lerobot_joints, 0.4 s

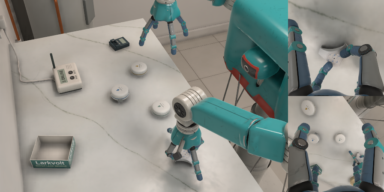R joints 97 43 -49 98 107 -115 -8, 401 -121 251, 0 0 -100, 0 100 0, 126, tips 0 -73 123, 72 0 123, 0 72 123, -72 0 123. L joints 96 49 -93 104 -80 73 75, 440 149 23, -1 0 -100, 100 6 -1, 25, tips 0 19 111, 90 0 114, 0 -19 111, -93 0 112. Torso joints 429. Camera 741 640 811, -24 -67 -70, -94 34 0
{"right_j1.pos": 96.9, "right_j2.pos": 43.1, "right_j3.pos": -48.6, "right_j4.pos": 97.9, "right_j5.pos": 107.3, "right_j6.pos": -115.2, "right_j7.pos": -8.4, "right_grip.pos": 100, "right_thumb_x.pos": 0.0, "right_thumb_y.pos": -72.5, "right_thumb_z.pos": 123.2, "right_index_x.pos": 72.4, "right_index_y.pos": 0.0, "right_index_z.pos": 123.3, "right_middle_x.pos": 0.0, "right_middle_y.pos": 72.4, "right_middle_z.pos": 123.3, "right_ring_x.pos": -72.4, "right_ring_y.pos": 0.0, "right_ring_z.pos": 123.3, "left_j1.pos": 96.3, "left_j2.pos": 49.3, "left_j3.pos": -92.5, "left_j4.pos": 104.3, "left_j5.pos": -80.3, "left_j6.pos": 72.8, "left_j7.pos": 75.1, "left_grip.pos": 20, "left_thumb_x.pos": 0.0, "left_thumb_y.pos": 19.4, "left_thumb_z.pos": 111.3, "left_index_x.pos": 90.0, "left_index_y.pos": 0.0, "left_index_z.pos": 113.8, "left_middle_x.pos": 0.0, "left_middle_y.pos": -19.4, "left_middle_z.pos": 110.9, "left_ring_x.pos": -92.8, "left_ring_y.pos": 0.0, "left_ring_z.pos": 111.6, "t1.pos": 428.9}

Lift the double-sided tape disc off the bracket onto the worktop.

{"right_j1.pos": 97.0, "right_j2.pos": 43.1, "right_j3.pos": -48.6, "right_j4.pos": 97.8, "right_j5.pos": 107.3, "right_j6.pos": -115.2, "right_j7.pos": -8.4, "right_grip.pos": 100, "right_thumb_x.pos": 0.0, "right_thumb_y.pos": -72.5, "right_thumb_z.pos": 123.2, "right_index_x.pos": 72.3, "right_index_y.pos": 0.0, "right_index_z.pos": 123.3, "right_middle_x.pos": 0.0, "right_middle_y.pos": 72.3, "right_middle_z.pos": 123.3, "right_ring_x.pos": -72.3, "right_ring_y.pos": 0.0, "right_ring_z.pos": 123.3, "left_j1.pos": 96.3, "left_j2.pos": 49.5, "left_j3.pos": -92.3, "left_j4.pos": 104.8, "left_j5.pos": -80.4, "left_j6.pos": 73.0, "left_j7.pos": 73.5, "left_grip.pos": 22, "left_thumb_x.pos": 0.0, "left_thumb_y.pos": 19.8, "left_thumb_z.pos": 111.3, "left_index_x.pos": 96.0, "left_index_y.pos": 0.0, "left_index_z.pos": 108.9, "left_middle_x.pos": 0.0, "left_middle_y.pos": -20.9, "left_middle_z.pos": 112.2, "left_ring_x.pos": -96.2, "left_ring_y.pos": 0.0, "left_ring_z.pos": 108.2, "t1.pos": 428.9}
